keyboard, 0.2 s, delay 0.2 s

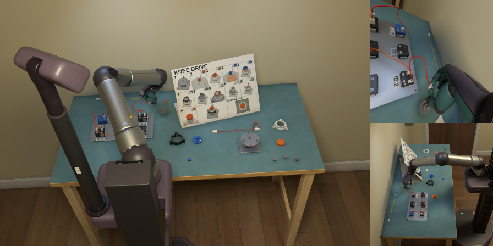R -265 1347 1438, 10 99 -4, -73 10 67, 2, tips 16 34 106, 18 57 107, 7 45 62, -10 43 56, -22 42 51. Base. Camera 1429, -5 72 69, 100 7 0

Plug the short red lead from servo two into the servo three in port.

> a4 s21 k2 e6 j5 x2
